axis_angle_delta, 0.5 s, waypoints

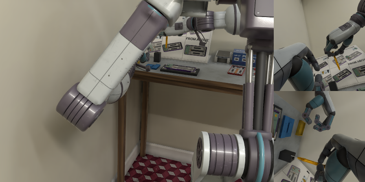R 704 279 985, 88 34 -34, -35 94 3, 0, tips 25 46 133, 28 68 135, 9 56 79. L 609 362 907, 88 -31 -36, -41 -10 -91, 3, tips 24 -41 133, 27 -75 135, 9 -54 93. Base. Camera -817 214 1254, 92 13 -37, 15 -99 3

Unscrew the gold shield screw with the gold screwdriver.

right position: 4.5 4.5 -0.8; rotation: 0.01 0.00 1.00 19.0; thumb: 0.0 0.4 -0.2; index: 0.1 -0.4 -0.3; middle: 0.0 -0.1 0.1
left position: 0.0 0.1 0.0; gripper: 0.3; thumb: 0.0 0.0 0.0; index: 0.0 0.0 0.0; middle: 0.0 0.0 -0.1
base: 0.0 0.0 0.0
